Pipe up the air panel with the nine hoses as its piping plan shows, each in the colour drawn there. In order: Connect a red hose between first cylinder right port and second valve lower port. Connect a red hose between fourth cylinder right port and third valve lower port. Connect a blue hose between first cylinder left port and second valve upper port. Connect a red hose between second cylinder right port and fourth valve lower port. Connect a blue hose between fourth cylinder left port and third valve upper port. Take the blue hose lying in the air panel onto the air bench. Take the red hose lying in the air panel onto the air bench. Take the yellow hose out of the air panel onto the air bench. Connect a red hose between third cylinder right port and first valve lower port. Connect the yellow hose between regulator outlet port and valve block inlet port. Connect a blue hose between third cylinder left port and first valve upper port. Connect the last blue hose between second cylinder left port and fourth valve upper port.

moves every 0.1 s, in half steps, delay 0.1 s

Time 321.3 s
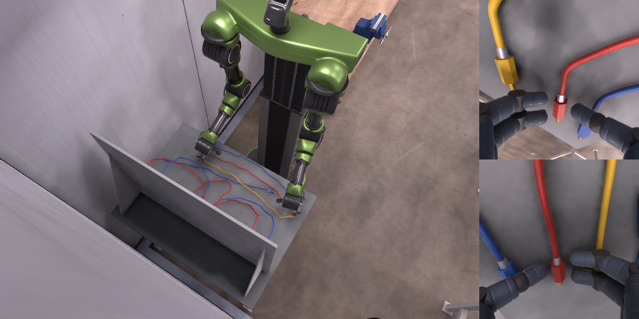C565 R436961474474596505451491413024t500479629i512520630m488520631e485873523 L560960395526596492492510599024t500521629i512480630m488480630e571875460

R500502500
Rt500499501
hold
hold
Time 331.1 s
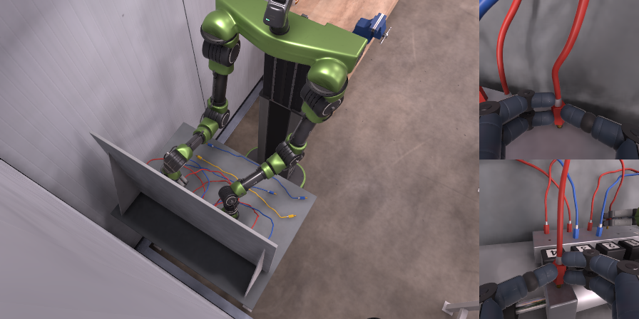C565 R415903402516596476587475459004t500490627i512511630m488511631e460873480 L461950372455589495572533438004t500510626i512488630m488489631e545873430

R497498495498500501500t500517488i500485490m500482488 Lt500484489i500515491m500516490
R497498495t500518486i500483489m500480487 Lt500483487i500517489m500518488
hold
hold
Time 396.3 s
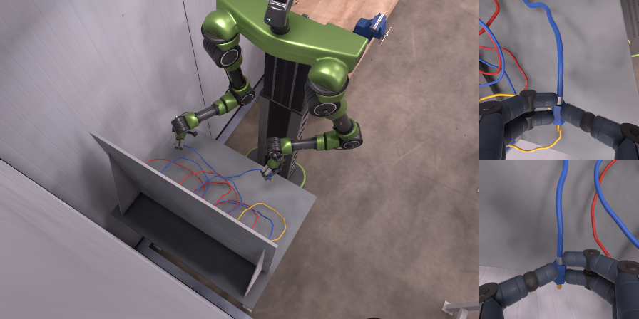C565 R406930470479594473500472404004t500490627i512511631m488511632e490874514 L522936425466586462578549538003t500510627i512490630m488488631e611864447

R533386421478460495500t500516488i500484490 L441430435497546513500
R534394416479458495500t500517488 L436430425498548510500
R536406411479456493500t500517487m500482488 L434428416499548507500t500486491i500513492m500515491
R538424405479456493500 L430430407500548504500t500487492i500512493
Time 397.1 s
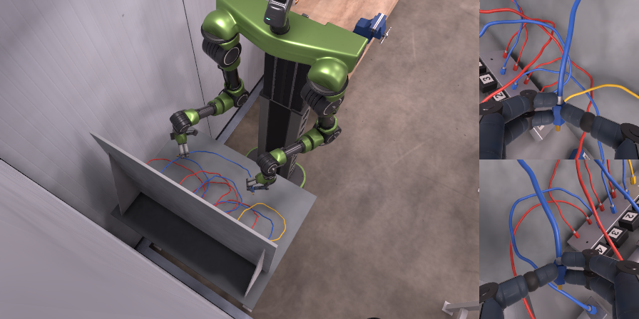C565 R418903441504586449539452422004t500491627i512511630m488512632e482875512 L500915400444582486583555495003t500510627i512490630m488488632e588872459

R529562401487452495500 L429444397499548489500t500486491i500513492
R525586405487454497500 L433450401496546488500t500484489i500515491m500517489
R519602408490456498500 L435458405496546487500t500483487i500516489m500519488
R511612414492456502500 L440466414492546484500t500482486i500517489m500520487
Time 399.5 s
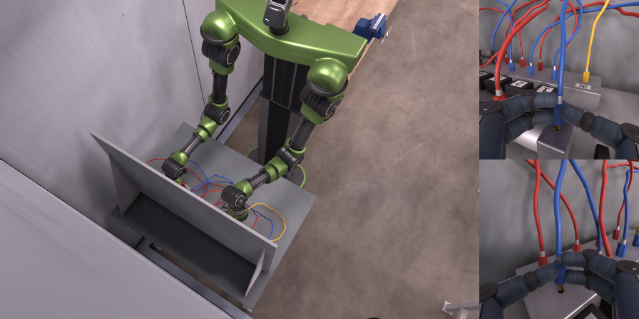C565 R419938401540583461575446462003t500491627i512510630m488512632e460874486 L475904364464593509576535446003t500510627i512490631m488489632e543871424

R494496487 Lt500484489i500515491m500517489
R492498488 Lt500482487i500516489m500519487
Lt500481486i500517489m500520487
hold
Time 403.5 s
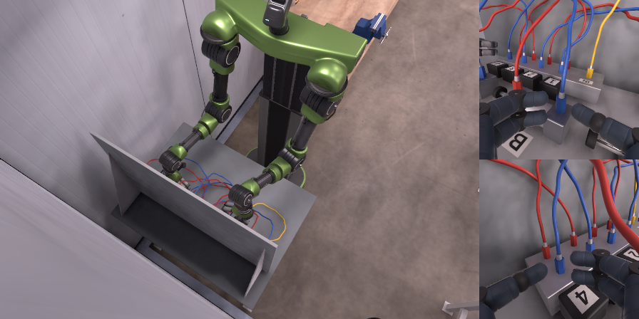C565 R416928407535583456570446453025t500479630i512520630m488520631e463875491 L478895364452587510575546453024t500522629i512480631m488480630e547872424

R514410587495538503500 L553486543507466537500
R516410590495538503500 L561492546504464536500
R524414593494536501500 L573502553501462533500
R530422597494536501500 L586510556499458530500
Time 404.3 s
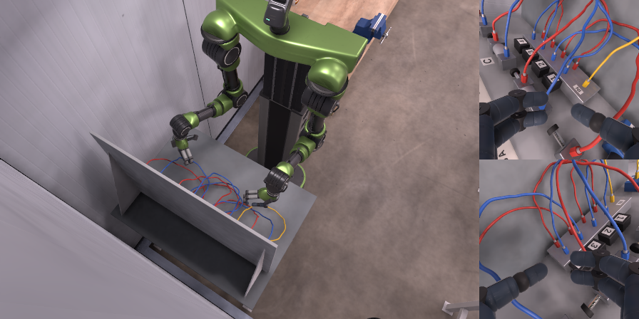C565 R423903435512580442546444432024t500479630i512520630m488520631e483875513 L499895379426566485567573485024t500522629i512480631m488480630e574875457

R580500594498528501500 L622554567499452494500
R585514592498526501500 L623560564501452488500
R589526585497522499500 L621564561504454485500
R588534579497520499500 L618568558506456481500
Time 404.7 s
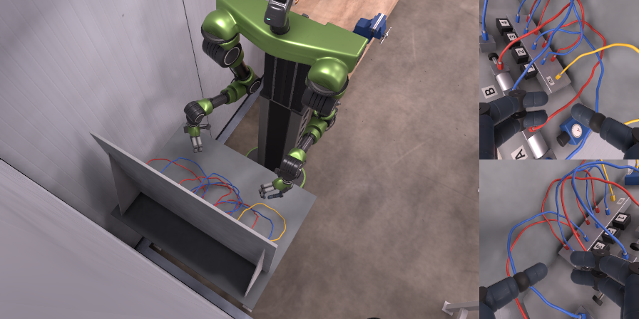C565 R434902450502580439535443426024t500479630i512520630m488520631e500868529 L518904388433566466570572503024t500522629i512480631m488480630e587866480

R582538571498518501500 L609564553508460480500
R573538562498514501500 L596560546511466481500
R559534547498512501500 L578548535510472484500
R544526534 L557538525509480487500
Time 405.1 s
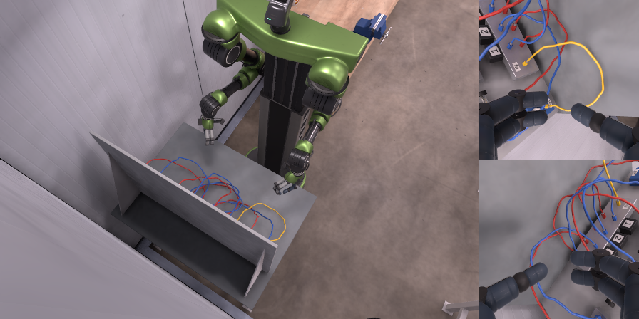C565 R448908462495579439527442423024t500479630i512520630m488520631e511855548 L537914397449573455573564522024t500522629i512480631m488480630e592857494

R526518521 L534522514
L517512507
hold
hold
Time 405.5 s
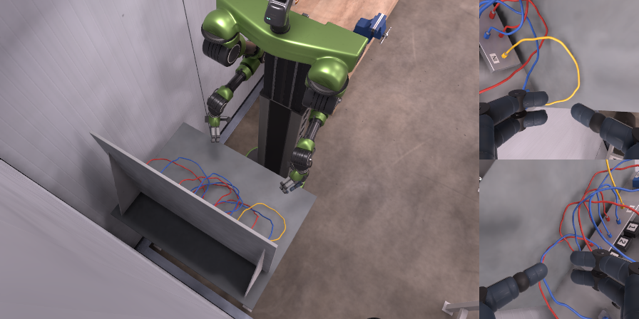C565 R453911467493578438525441423024t500479630i512520630m488520631e511848557 L544919400457578454574559531024t500522629i512480631m488480630e590855498

hold
hold
hold
L499500498
R498500496
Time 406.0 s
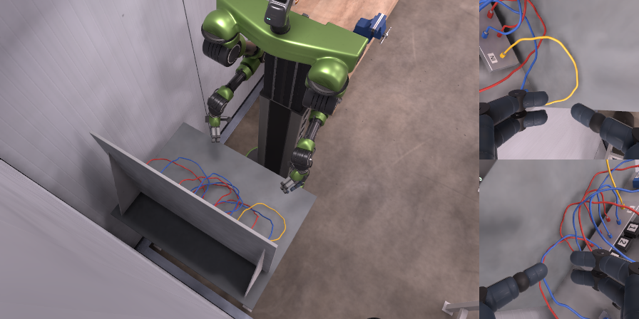C565 R453911467493578438525441423024t500479630i512520630m488520631e511848557 L545919400457578454575559531024t500522629i512480631m488480630e590855498

R497500495
hold
hold
hold
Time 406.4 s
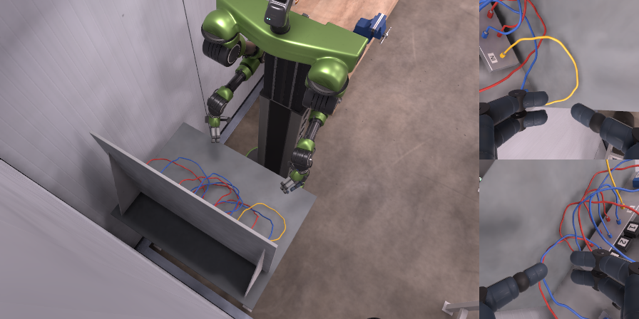C565 R453912466493578438525441423024t500479630i512520630m488520631e511848557 L545919400457578454575559531024t500522629i512480631m488480630e590855498

hold
hold
hold
hold
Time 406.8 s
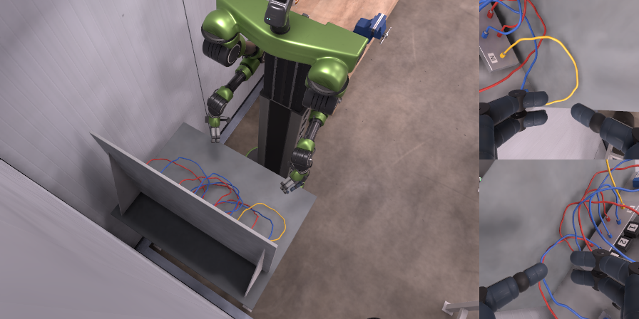C565 R453912466493578438525441423024t500479630i512520630m488520631e511848557 L545919400457578454575559531024t500522629i512480631m488480630e590855498

hold
hold
hold
hold
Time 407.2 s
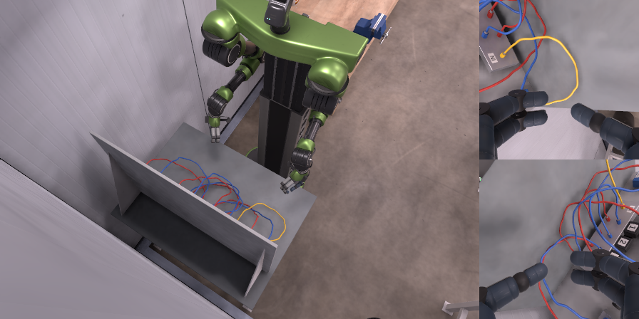C565 R453912466493578438525441423024t500479630i512520630m488520631e511848557 L545919400457578454575559531024t500522629i512480631m488480630e590855498

done
